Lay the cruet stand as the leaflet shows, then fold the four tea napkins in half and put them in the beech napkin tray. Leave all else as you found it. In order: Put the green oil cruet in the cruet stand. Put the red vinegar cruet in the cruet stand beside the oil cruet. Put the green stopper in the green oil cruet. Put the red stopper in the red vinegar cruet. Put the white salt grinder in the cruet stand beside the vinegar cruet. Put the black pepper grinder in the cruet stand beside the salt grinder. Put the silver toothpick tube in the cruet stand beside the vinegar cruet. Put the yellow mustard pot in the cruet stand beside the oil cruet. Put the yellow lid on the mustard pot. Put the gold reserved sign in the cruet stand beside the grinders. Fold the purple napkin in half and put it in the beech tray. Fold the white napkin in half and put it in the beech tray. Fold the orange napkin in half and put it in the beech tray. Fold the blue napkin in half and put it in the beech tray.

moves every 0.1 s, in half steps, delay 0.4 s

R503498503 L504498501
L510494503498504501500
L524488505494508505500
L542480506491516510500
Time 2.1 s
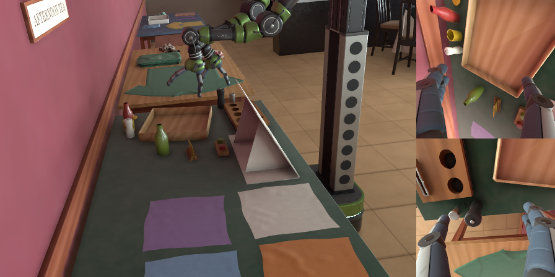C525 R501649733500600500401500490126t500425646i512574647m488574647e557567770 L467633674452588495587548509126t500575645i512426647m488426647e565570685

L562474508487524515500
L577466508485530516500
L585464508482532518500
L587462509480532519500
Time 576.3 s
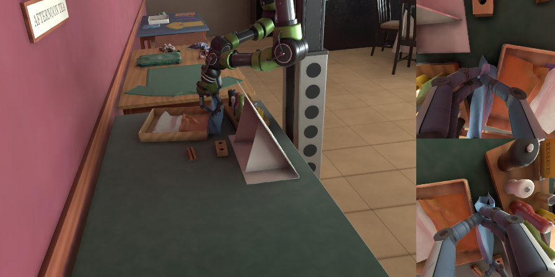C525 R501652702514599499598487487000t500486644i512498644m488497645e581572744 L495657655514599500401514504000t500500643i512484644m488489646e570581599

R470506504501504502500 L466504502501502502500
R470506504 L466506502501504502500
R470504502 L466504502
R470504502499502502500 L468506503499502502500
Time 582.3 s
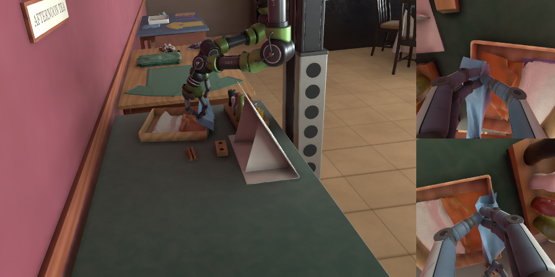C525 R487654703510599499598490483000t500486644i512498644m488497645e575577734 L479660656510599500401510508000t500500643i512484644m488489646e560583608

R504450499513500500500 L506466500512500501500
R504450499515500500500 L504466501512500501500
R502448499516500501500 L501466502514500502500
R502448499518500503500 L501468502514500502500
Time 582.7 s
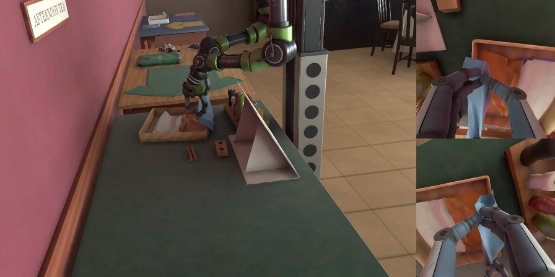C525 R487651703510600501598491482000t500486644i512498644m488497645e575577736 L480657656510600502401509509000t500500643i512484644m488489646e562583607

R500446500518500501500 L501468502514500502500
R500446500520500502500 L501468504513500504500
R498446501520500502500 L498468506513500504500
R498450501518500503500 L498470506512500503500
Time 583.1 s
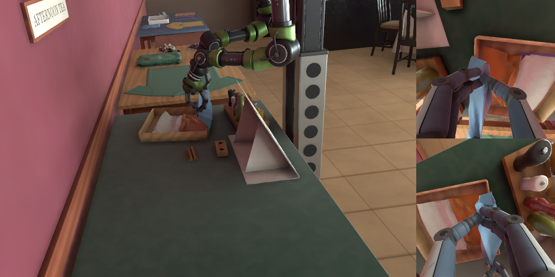C525 R487643703509599509598492481000t500486644i512498644m488497645e574577738 L480651657509599509401508509000t500500643i512484644m488489646e565582605

R495454503518500503500 L496470507512498503500
R490456505515498505500 L489470507509498505500
R484460506513498504500 L485472510507498504500
R483466508509498505500 L483476509505498504500
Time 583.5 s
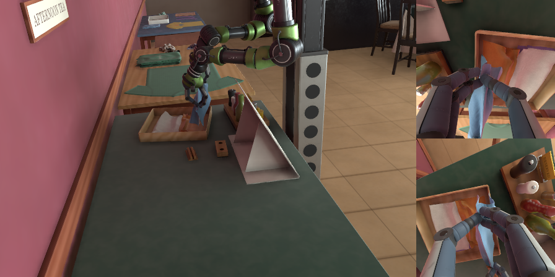C525 R487633703508598520598496481000t500486644i512498644m488497645e569578739 L480646658507598518401505510000t500500643i512484644m488490646e568582604

R484476506 L483480508505500504500
R490486505503500503500 L489488503503500503500
R495492503
R499496502502500501500 L500498500
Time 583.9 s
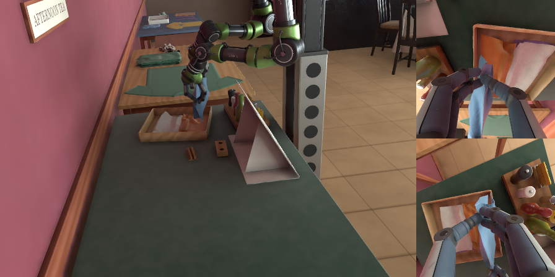C525 R485626704505596528598500482000t500486644i512498644m488497645e567579738 L478641660505597523400503509000t500500643i512484644m488490646e568582604

hold
hold
hold
hold
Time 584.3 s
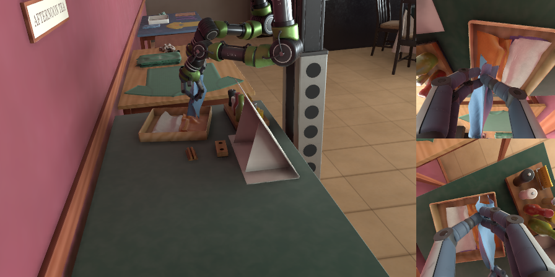C525 R483624705504595530598501482000t500486644i512498644m488497645e566579738 L476639660503597524400501509000t500500643i512484644m488490646e568582605

hold
hold
hold
hold
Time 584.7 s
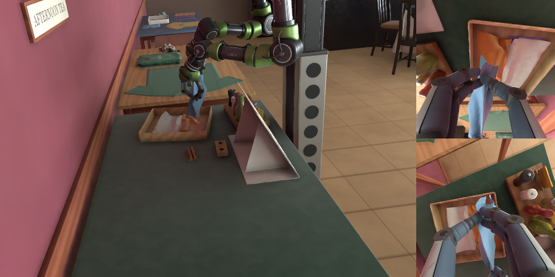C525 R483624705504595530598501482000t500486644i512498644m488497645e566579738 L476639660503597524400501509000t500500643i512484644m488490646e568582605

hold
hold
hold
hold
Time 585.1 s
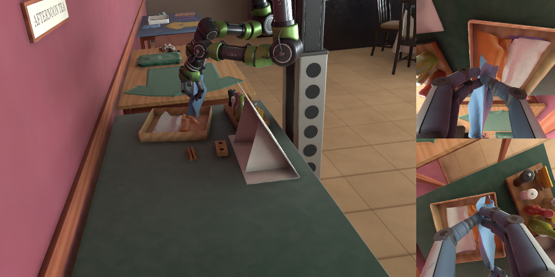C525 R483624705504595530598501482000t500486644i512498644m488497645e566579738 L476639660503597524400501509000t500500643i512484644m488490646e568582605

hold
hold
hold
hold
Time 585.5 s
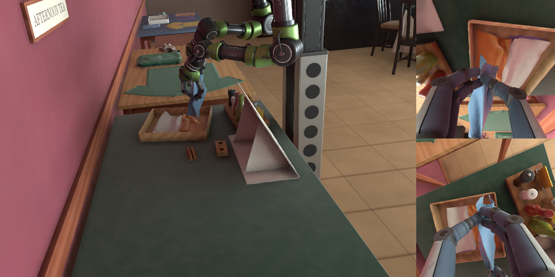C525 R483624705504595530598501482000t500486644i512498644m488497645e566579738 L476639660503597524400501509000t500500643i512484644m488490646e568582605

hold
hold
hold
hold
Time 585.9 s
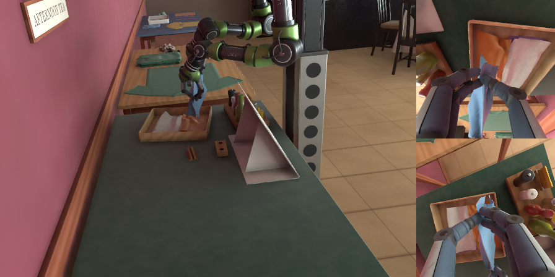C525 R483624705504595530598501482000t500486644i512498644m488497645e566579738 L476639660503597524400501509000t500500643i512484644m488490646e568582605

hold
hold
hold
hold
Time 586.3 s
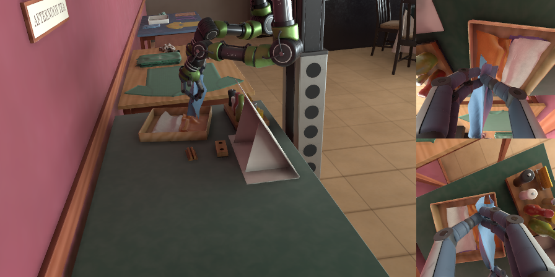C525 R483624705504595530598501482000t500486644i512498644m488497645e566579738 L476639660503597524400501509000t500500643i512484644m488490646e568582605

hold
hold
hold
hold
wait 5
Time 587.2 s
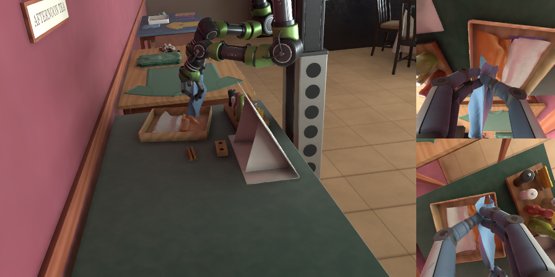C525 R483624705504595530598501482000t500486644i512498644m488497645e566579738 L476639660503597524400501509000t500500643i512484644m488490646e568582605

hold
hold
hold
hold
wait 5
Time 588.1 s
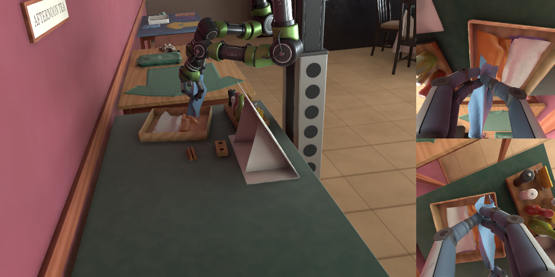C525 R483624705504595530598501482000t500486644i512498644m488497645e566579738 L476639660503597524400501509000t500500643i512484644m488490646e568582605

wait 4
R499504498498500501500 L499502496498500501500
R495512494496500501500 L494504492494500500500
R490524493491500502500 L487508486489500501500
R484532489487500502500 L482512482487500500500
R483538489483500501500 L481514480485500502500
R483542489480500503500 L480516482485500502500
R486544490480500503500 L484516483485500502500
R488546492480500503500 L488518484485500502500
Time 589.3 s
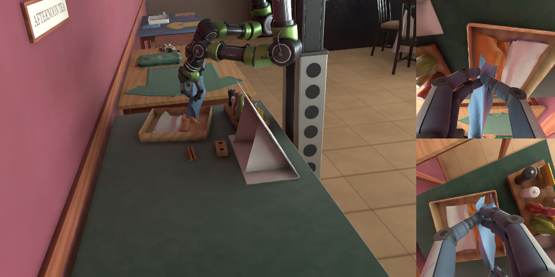C525 R482626704504596528598501482000t500486644i512498644m488497645e566579737 L475640659503598521400501509000t500500643i512484644m488490646e567582605

R492548493479500502500 L491520487483500501500
R493550494477500501500 L493520488483500501500
R495552494477500501500 L495524490483500501500
R497550497477500500500 L497526491484500499500
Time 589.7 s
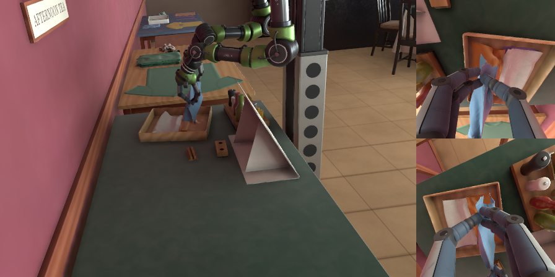C525 R479634702503599517598500482000t500486644i512498644m488497645e567579735 L471643656502599512400501509000t500500643i512484644m488490646e564582607

R501546498484500499500 L500528494488500499500
R506542502488500497500 L503530497493500496500
R513538504495500496500 L512532501495500494500
R521534506497500495500 L519532506498500493500
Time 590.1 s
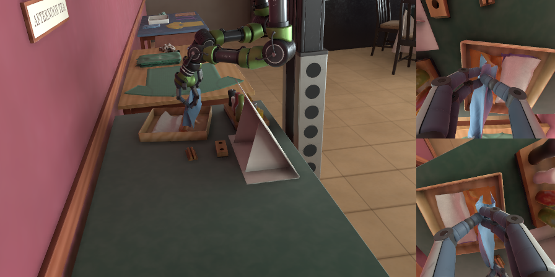C525 R477642700503600505598498482000t500486644i512498644m488497645e570579734 L470647654502600503400502509000t500500643i512484644m488490646e561583608

R526528510498500493500 L525528507498500493500
R532524512498502491500 L530524511500500492500
R533518514498502491500 L532518512500500492500
R535516515498500491500 L536516513498500491500
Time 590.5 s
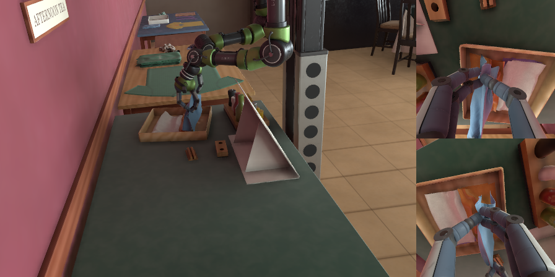C525 R478648701505600500598495483000t500486644i512498644m488497645e571578733 L471652654505600499400505509000t500500643i512484644m488489646e559583609

R535514515500500492500 L536516513498500491500
R536514513500500492500 L536514513498500491500
R536512513500500492500 L538514513501500490500
R536512513498500491500 L538514511501500490500
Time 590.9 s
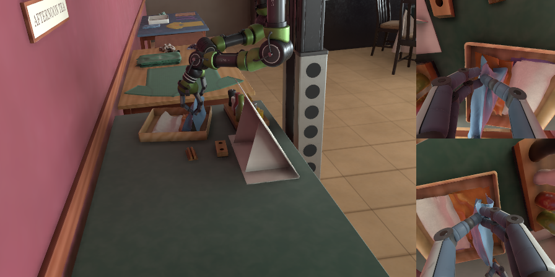C525 R483652702509600499598491482000t500486644i512498644m488497645e572578733 L475655656508600499401508509000t500500643i512484644m488489646e559583609

R536512513498500491500 L539514509500500492500
R536512511 L537512509500500492500
R537512509500500494500 L538512507500500494500
R537512509500500494500 L538510507500500494500
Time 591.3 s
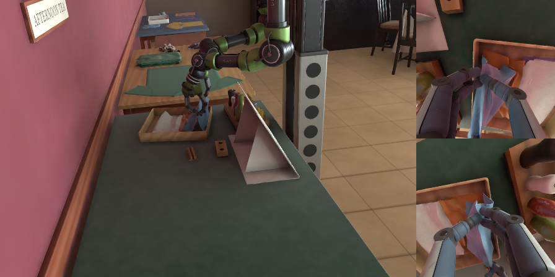C525 R488654704514599499598486482000t500486644i512498644m488497645e575577734 L480657658513599499401513509000t500500643i512484644m488489646e559583608

R532512505500500494500 L534508504500500494500
R527510506 L526506504
L516504501
hold
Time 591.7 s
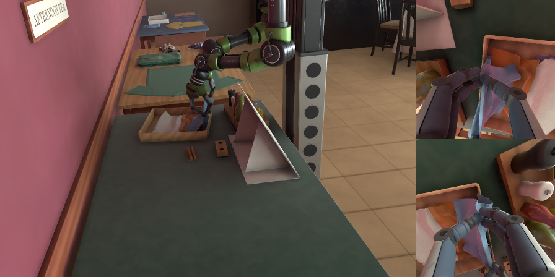C525 R494656706517598499597483483000t500486644i512498644m488497645e578576734 L486659659517598499402517509000t500500643i512484644m488489646e560583607

hold
hold
hold
R504500499501500496500 L508500500499500496500
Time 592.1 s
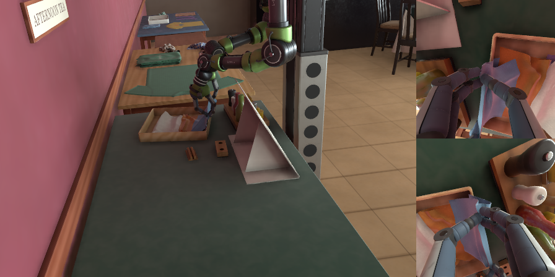C525 R498657707520598498597480483000t500486644i512498644m488497645e580575735 L490661660519598499402520509000t500500643i512484644m488489646e561583606

R508502500500500494500 L513500500498498493500
R512502503500498492500 L520502502498496491500
R515504505499496489500 L526504504499496489500
R519502506499496489500 L530504505499496489500
R521502506500494487500 L532504505500494487500
R521502506500494487500 L532504505500494487500
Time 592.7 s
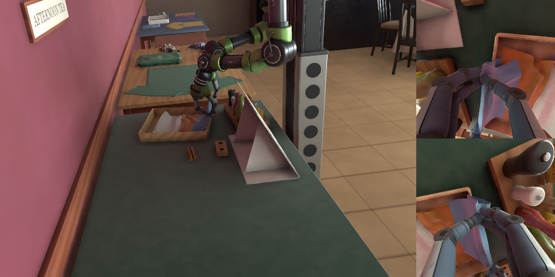C525 R499658707522597499596478483000t500486644i512498644m488497645e580575735 L492661660522597498403522508000t500500643i512484644m488489646e561583607

R519502508500494487500 L532504505500492487500
R517502507499494489500 L528504504499494489500
R513502506500496492500 L522502502500494492500
R510500503500496494500 L515502500500496494500
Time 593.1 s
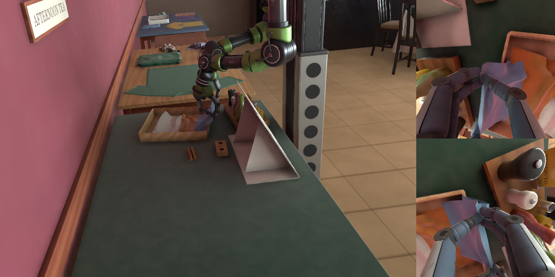C525 R501658708528596499595472485000t500486644i512498644m488497645e580575734 L496661661527596498404528505000t500500643i512484644m488489646e561583606

hold
L502500499
hold
hold
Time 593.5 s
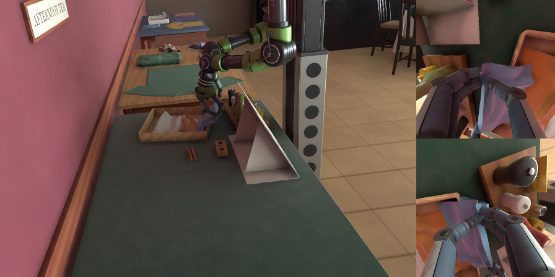C525 R504659709533594499594467489000t500486644i512498644m488497645e580575733 L500662662533594499406533502000t500500643i512484644m488489646e561583606

hold
R500494500501502502500 L498492499501502502500
R500488500500502506500 L496486499501502504500
R498478499500502508500 L492476498502504509500
R497470497499502510500 L491470495501502511500
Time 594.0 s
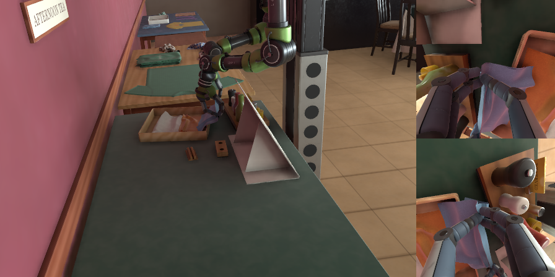C525 R504658709535594500593466489000t500486644i512498644m488497645e580575732 L500662662534594499406534501000t500500643i512484644m488489646e561583607

R493466496500504513500 L489464495501504511500
R493466496500504513500 L487464494499502510500
R491466495500504513500 L485464495499504510500
R487466494501502511500 L483464495501502511500
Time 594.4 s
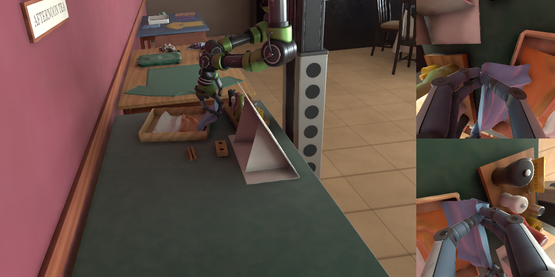C525 R504656709531595499594469489000t500486644i512498644m488497645e582574734 L499659662531595500405531503000t500500643i512484644m488489646e562582605

R485468494501502511500 L481464494501504511500
R483468493501502511500 L479464492501502511500
R483470493501504511500 L478466491499504512500
R481472492501504511500 L476468491499502510500
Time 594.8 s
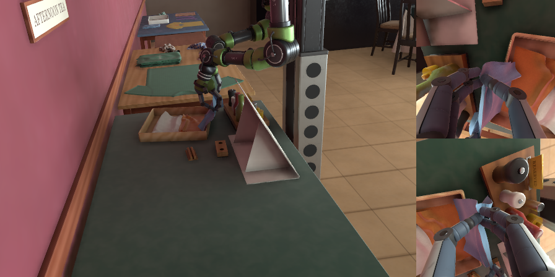C525 R502651708525597499596475487000t500486644i512498644m488497645e584573735 L497654661526597499404526504000t500500643i512484644m488489646e563582604

R479476494501504511500 L473472492501504511500
R477480493501504511500 L471474492501502511500
R473482492501504511500 L469478491500504513500
R474484490501504511500 L467480490500504513500
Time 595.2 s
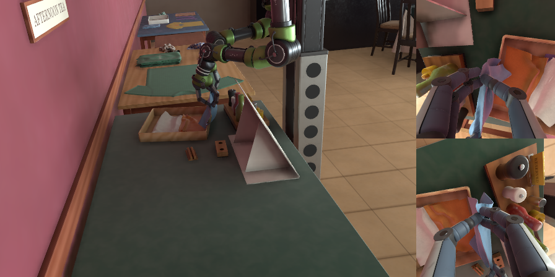C525 R499646707519598499597481485000t500486644i512498644m488497645e584573738 L493648660519598499402519506000t500500643i512484644m488489646e564582603

R472488490500502513500 L465482490500504513500
R470490489500502513500 L465484490500502513500
R467498490500502513500 L465490490500502513500
R467502492501502511500 L467496490500500513500
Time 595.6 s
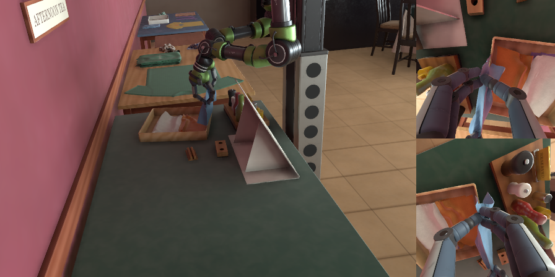C525 R495643706513599499598487483000t500486644i512498644m488497645e583573738 L488644659513599499401513508000t500500643i512484644m488489646e565582604

R473508494502500509500 L471502493
R478510496502500507500 L476504495500500506500
L487502496501500504500
L495502496
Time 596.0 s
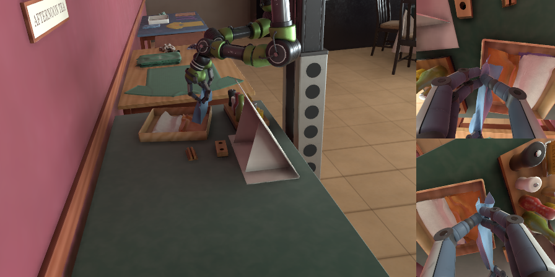C525 R489642704506600499598494482000t500486644i512498644m488497645e580574738 L482643657507600500401507509000t500499643i512484644m488489646e565582604

R500500500499500502500
hold
hold
hold
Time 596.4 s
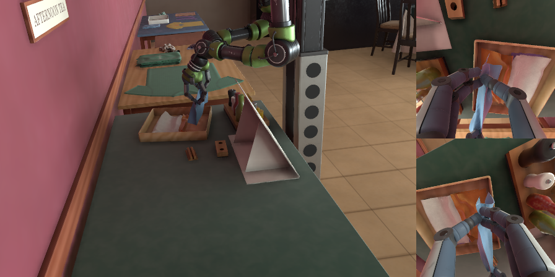C525 R486643703504600500598497482000t500486644i512498644m488497645e579575738 L479643657504600500400504509000t500499643i512484644m488489647e564582605

hold
hold
hold
hold
hold
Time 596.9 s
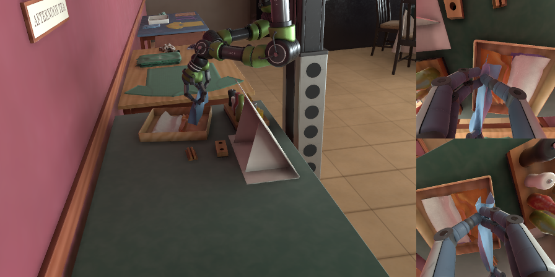C525 R486643703503600500598497482000t500486644i512498644m488497645e579575738 L479643657503600500400503509000t500499643i512484644m488489647e564582605

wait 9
R496496501 L496496499499500502500
R487492500 L490492499
R477484501 L477486500
R468480501499500502500 L469482499499500502500
R463478499 L461480499
R458478500 L459480498499500502500
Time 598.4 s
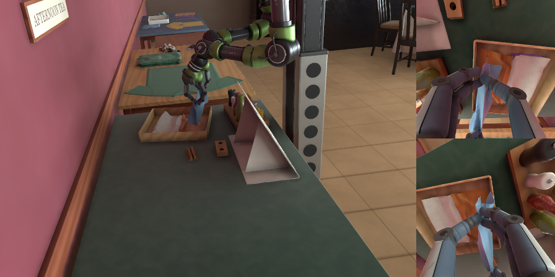C525 R486643703503600500598497482000t500486644i512498644m488497645e579575738 L479643657503600500400503509000t500499643i512484644m488489647e564582605

R458482500501500502500 L459484498501500502500
R459486498 L459488498
R459490498 L459494496
R457492498 L457498496499500502500
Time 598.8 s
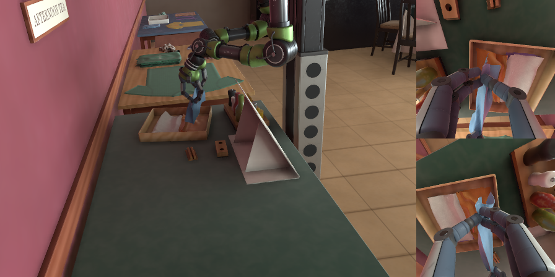C525 R482641703502600499598497482000t500486644i512498644m488497645e577576735 L474641657502600500400502509000t500499643i512484644m488489647e562583607

R456494500 L455500497
R454496499 L455500497
R454498499 L455500497
R455496497 L456500495
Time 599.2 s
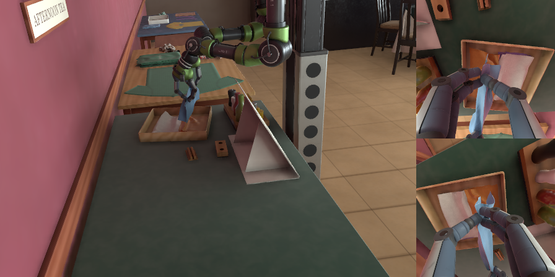C525 R475638703502600500598498482000t500486644i512498644m488497645e572578732 L467639656502600500400501509000t500499643i512484644m488489647e558583610

R455496497 L456500495
R457496498 L456500495
R457496498 L457500496
R459498496 L457502496
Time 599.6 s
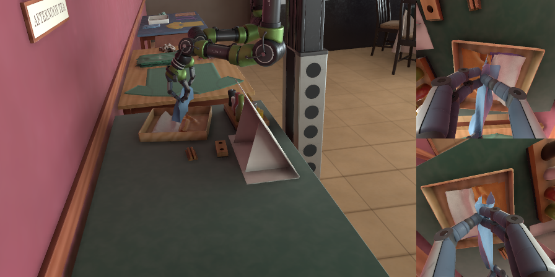C525 R467638703502600500598498482000t500486644i512498644m488497645e564581728 L459639656501600500400501509000t500499643i512484644m488489647e551583613

R457500496 L457506496
R457506498 L456512495
R457514498 L457520496
R459522498 L459526496
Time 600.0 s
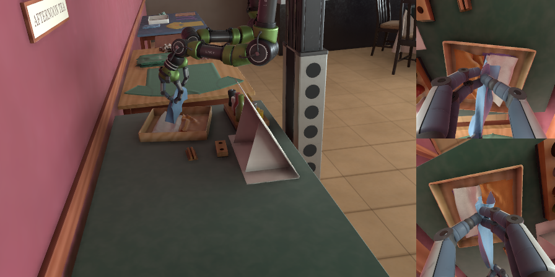C525 R460638702502600500598498482000t500486644i512498644m488497645e559582726 L453639655501600500400501509000t500499643i512484644m488489646e547582615

R471528498500502500500 L471530498500500500500
R484530499 L485534500
R501536502499502498500 L502538501499500496500
R513538506499500496500 L513540504500500494500
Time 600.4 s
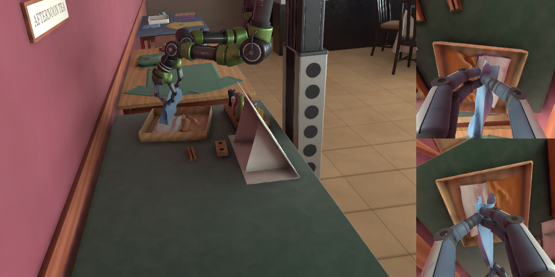C525 R452639702502600500598498482000t500486644i512498644m488497645e551583723 L444642655501600500400501509000t500499643i512484644m488489646e540581618

R525534507498500491500 L523536507500500492500
R531530509498500491500 L531530509498500491500
R536524511499500489500 L537526509498500491500
R541522510500500492500 L541522508498500491500
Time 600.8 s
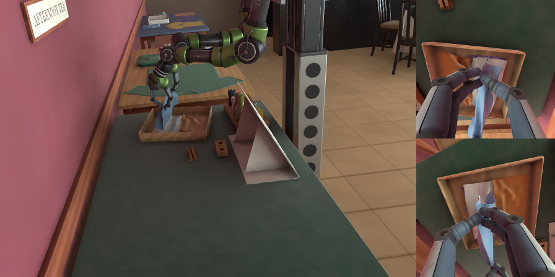C525 R449643702502600500598498482000t500486644i512498644m488497645e548583722 L442647655502600500400502509000t500499643i512484644m488489646e537581619

R543520511500500492500 L543520509498500491500
R543520511500500492500 L543518509500500492500
R543520511498500491500 L543518509500500492500
R541520508498500491500 L544520507500500492500
